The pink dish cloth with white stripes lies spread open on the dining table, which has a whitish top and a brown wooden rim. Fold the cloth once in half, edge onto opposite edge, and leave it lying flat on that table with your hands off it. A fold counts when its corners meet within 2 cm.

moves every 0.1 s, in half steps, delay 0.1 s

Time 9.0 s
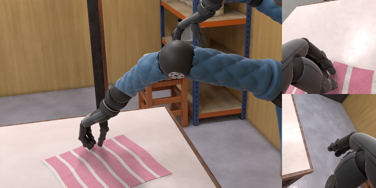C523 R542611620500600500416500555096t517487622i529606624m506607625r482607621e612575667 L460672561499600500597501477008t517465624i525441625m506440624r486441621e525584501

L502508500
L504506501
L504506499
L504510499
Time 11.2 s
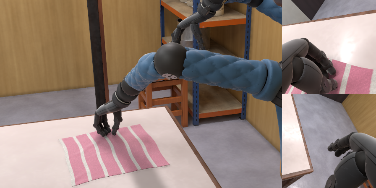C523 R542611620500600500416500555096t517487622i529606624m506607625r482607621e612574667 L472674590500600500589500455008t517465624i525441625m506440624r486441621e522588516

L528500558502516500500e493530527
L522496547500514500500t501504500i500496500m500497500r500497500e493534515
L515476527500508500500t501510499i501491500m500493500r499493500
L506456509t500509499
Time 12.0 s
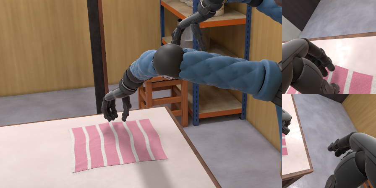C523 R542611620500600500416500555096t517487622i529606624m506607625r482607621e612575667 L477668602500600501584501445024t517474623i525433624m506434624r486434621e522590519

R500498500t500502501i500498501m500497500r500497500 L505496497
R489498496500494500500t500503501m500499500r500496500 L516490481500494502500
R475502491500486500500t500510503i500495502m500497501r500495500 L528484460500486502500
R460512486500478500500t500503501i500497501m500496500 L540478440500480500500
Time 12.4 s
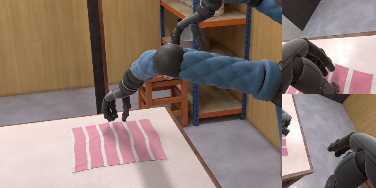C523 R540611620500600500415500553096t517489622i529605624m506605625r482604621e612575666 L478668600499600500585501447023t517473624i525434624m506433624r486434621e522589517

R450522485500474502500t500505501i499492501m500492500r501493500 L548478426500474498500
R444536482500474502500t500507500i499489500m500489500r501489500 L553480420500472500500e512486435
R442546483500474502500t500511500m500488500r501488500 L554482418498472500500e514492437
R442560483500472502500t500509499m500488500r501488500 L554486417498472500500e515496440
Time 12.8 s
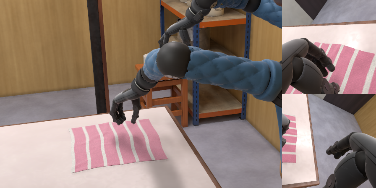C523 R529616616501600500407500537084t517496624i528595627m506598625r483596621e607580664 L487663585499600501593502463023t517473624i525434624m506433624r486434621e524585503

R444570483500472502500t500508499i500496498m500488499r501488500 L554490418498472498500e517500442
R446574484500472502500t500510500i499491500m500488500r501488500 L551492424498472498500e516502446
R450578485500472502500t500512500i499489500m500488500r501488500 L548496428498472500500e514508456
R456582486500472502500t500511500i499488500m500488500r501488500 L545500435498472500500e511512463
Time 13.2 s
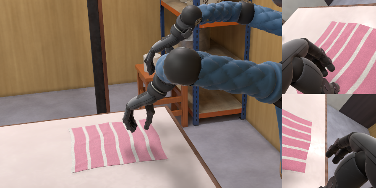C523 R516632613501600500401501516060t517508624i527586625m506582624r484581621e600591660 L498661567499600501599501484023t517473624i525434624m506433624r486434621e528585489

R457586488500472502500t500509500i499489500m500488500r501489500 L542506439498472500500
R461586489499472504500t500509500i499488500m500495500r500495500 L537512444498472498500
R465588489499472504500t500509500i499494500m500495500r500497500 L534516449498472498500
R471588491500474502500t500503500i499495500 L530522457498474500500
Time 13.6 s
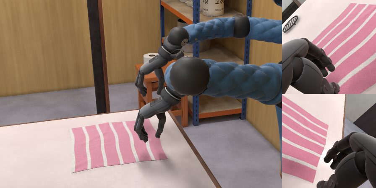C523 R505653609500600500400500492031t517522624i526570625m506569625r486568621e595607654 L508664552499600501600501508023t517473624i525434624m506433624r486434621e531588479

R479582494500480502500t500504500 L525528464498478500500
R487564495500488502500t500503499i500496499 L516530479498488500500
R494544497t500502500i500499500 L510526490
R500522500 L507514495
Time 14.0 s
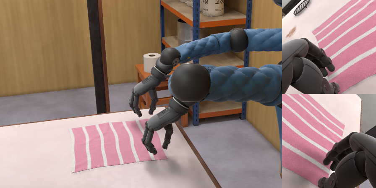C523 R500668608499600500402500479024t517526624i525567625m506566625r486567621e593615650 L511669546499600500598501520023t517473624i525434624m506433624r486434621e531591478

R504504501
hold
hold
hold
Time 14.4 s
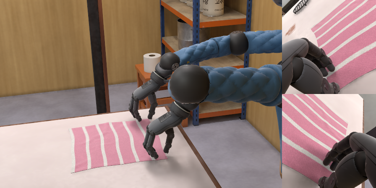C523 R500672608499600500402499479023t517527624i525567625m506566625r486567621e593617649 L512671545499600500598501520023t517473624i525434624m506433624r486434621e531591479

hold
R504494501
R506494501 L502498502
R506494501
hold
L502496500
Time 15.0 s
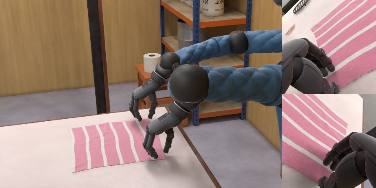C523 R500671608499600500402499479023t517527624i525567625m506566625r486567621e593617650 L512672545499600500598501520023t517473624i525434624m506433624r486434621e530591479

hold
R504502501 L502502500
R502516502 L502512502
R502524502 L502514502
R504518501 L502502502500498500500
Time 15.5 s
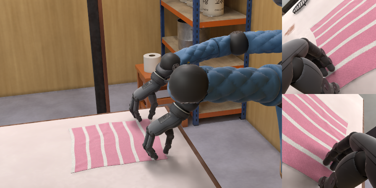C523 R500673608499600500402499479023t517527624i525567625m506566625r486567621e593617650 L512673545499600500598501520023t517473624i525434624m506433624r486434621e530592480

R504510501
R504510501 L502498500
R504508501 L502502500
Rt500501500 L502502500
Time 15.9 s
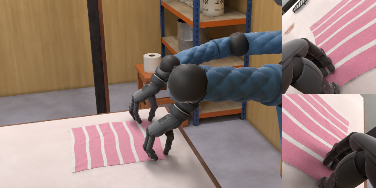C523 R500674608499600500402499479023t517527624i525566625m506566625r486567621e593618649 L512674546499600500598501521023t517473624i525434624m506433624r486434621e529592481

R504506501i500500499 L502502500
hold
Ri500499500r500496500 Lt500499500r500503500
R502504500t500507499i500496500m500498500r501493500 L500502500t501493499i500503500m500501500r500505500
R500504498t501515496i499492498m500496498 L498502500t502485496i499507498m500503499
R498504498t502524492i499487496m500493498 L496502499t503475492i499512496m500506498
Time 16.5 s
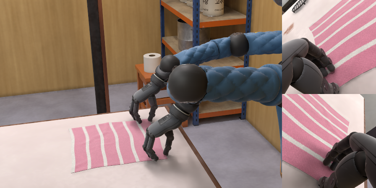C523 R500674608499600500402499479020t517528623i525564624m506565624r486562621e593618649 L512674546499600500598501521021t516472624i525435624m506434624r486437621e529592481

R498504498t503524491i499487496m500493498r500498500 L496502497t503475491i499513496m500507498r500502500
R500502498 L498500498t502484493
R500500498i499493498m500496500r500498500 L500500500i499508498m500504500r500502500
R498502498t501509496i499492497m500496499r500497500 L498502500t502488495i499510497m500504500r500503500
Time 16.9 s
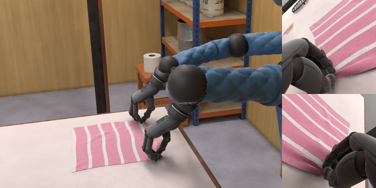C523 R499675608499600500402499479000t518547618i524556622m506559622r486560621e593619648 L510674546499600500598501521000t518455619i525441623m506440622r486439621e529592481

R500504498t501510496i499491497m500496499r500496500 L498502500t502487495m500504499
R502506498i499491497m500496499 Li499511496r500503500
Rt502511496i499490497 L500504500t502486494i499512496m500504499r500503500
Rt502512495m500495498r500498500 Lt502486494
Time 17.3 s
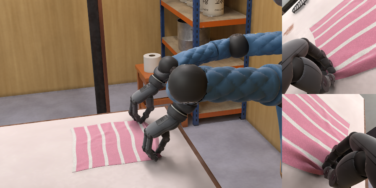C523 R498675607499600500402499479000t518547618i524555623m506557623r487556621e592619646 L510674546499600500598501521000t518455620i525441623m506443622r487443621e529592481

Ri499489496
Rt502513495r500498500 Lt502485494
Rm500495498 Lt502484493
Rt502513494 Li499513496r500501500
Rt502514494i499488495m500494498r500499500 Lm500504499
Lm500504498
Lt503483492i499514495m500505498r500501500
hold
R504496501m500493497r500499500 L504494499
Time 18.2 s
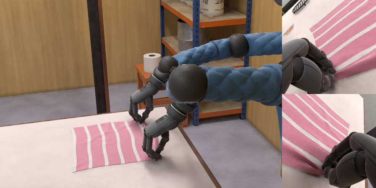C523 R498675607498600500402498479000t517547620i524555623m506557623r487553621e592619646 L510674546498600500598502521000t517455620i524442624m506444623r487446621e529592481

R506480501 L504476499
R508454501 L506452501m500505498r500501500
R514428501 L514430503t503482492
R520416504i499487495 L520416504
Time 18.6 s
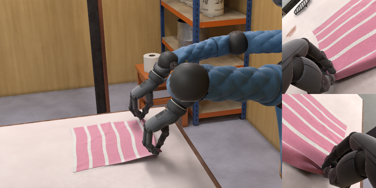C523 R499668608499600500402499479000t517547620i524555623m506557624r487552621e592616648 L510668546499600500598501521000t517456620i524442624m506444623r487446621e531590479

R524408504 L524408504
R528404505 L529404507i499515494
R531404506t503515493 L531404508e515468497
R533404508498500498500 L533406508r500501500e515466497
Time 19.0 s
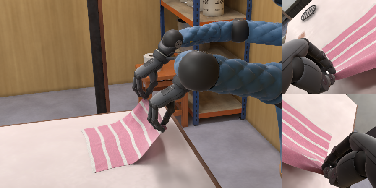C523 R503648608499600500402499479000t517547620i524555624m506557624r487552621e595605653 L515648547499600500598501521000t517455621i525442624m506444623r487447621e535582476

R533404508 L535406507
R533406508 L535404509
R535406509m500492497 L537406509500500498500
R535406507 L537408509
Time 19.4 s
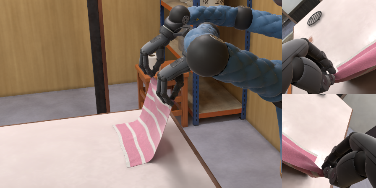C523 R510628610499600500402499479000t517547620i524555624m506557624r487552621e598594658 L523627548499600500598501521000t517455621i525442624m506444623r487448621e540574475

R535408507r500499500 L535408509
R531416506i499487494 L533414508e535448511
R527426507 L529426507e541446508
R521442506 L522442504e535458507
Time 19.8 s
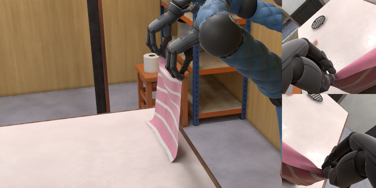C523 R517609611500600500402499479000t517547620i524554624m506557624r487551621e602584659 L530608550500600501598500521000t517455621i525442624m506444623r487448621e547563476

R516456503 L516456503
R510474502500500498500 L510474502
R504488501 L506488503
hold
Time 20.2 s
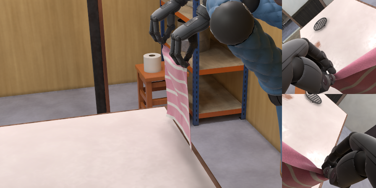C523 R520601612500600500402500479000t517547620i524554624m506557624r487551621e604579659 L532600550500600500598500521000t517455621i525442624m506444623r487448621e553556477

R504496501
hold
hold
hold
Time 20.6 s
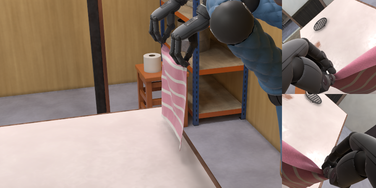C523 R519601612500600500402500479000t517547620i524554624m506557624r487551621e604579658 L533600550500600500598500521000t517455621i525442624m506444623r487448621e553556477

hold
hold
hold
hold
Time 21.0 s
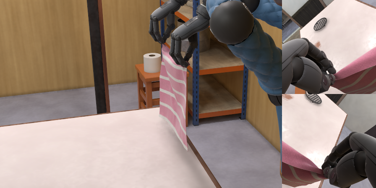C523 R519601612500600500402500479000t517547620i524554624m506557624r487551621e604579658 L532600550500600500598500521000t517455621i525442624m506444623r487448621e553556477

hold
hold
hold
hold
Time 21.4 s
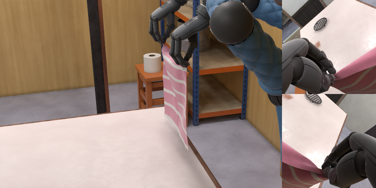C523 R519601612500600500402500479000t517547620i524554624m506557624r487551621e604579658 L532600550500600500598500521000t517455621i525442624m506444623r487448621e553556477

hold
hold
hold
hold
